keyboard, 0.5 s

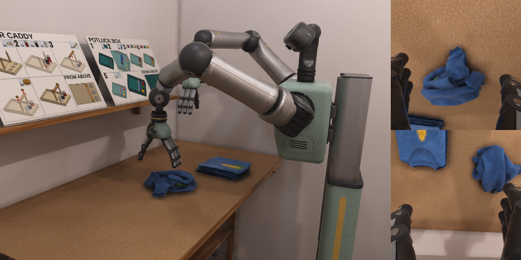R -9 254 1536, 0 100 0, -34 0 -94, 126, tips 0 -75 145, 23 74 147, 0 74 147, -23 74 147. L -123 410 1275, 0 100 1, -94 0 35, 126, tips 0 76 145, 23 -74 147, 0 -74 147, -23 -74 147. Base. Camera 1363, 1 22 97, 100 -4 0

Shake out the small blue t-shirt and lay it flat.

L> a1 f15 x6 thumb 0 -6 3 index 0 4 1 middle 0 4 1 ring 0 4 1
